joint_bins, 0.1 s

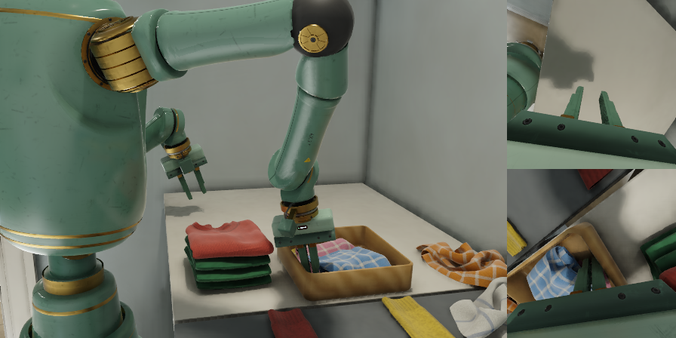R joints -58 121 10 123 57 -46 49, 335 -398 820, 16 -12 -98, -70 69 -20, 4. L joints 9 6 -37 128 48 -139 -19, 360 92 862, 35 -2 -94, 89 -30 34, 30. Torso joints 345. Base. Camera -233 -977 1222, 58 78 -24, 81 -59 1

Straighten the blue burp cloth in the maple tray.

137 129 121 129 134 133 118 17 128 128 128 128 128 128 128 70 128 128 128 128
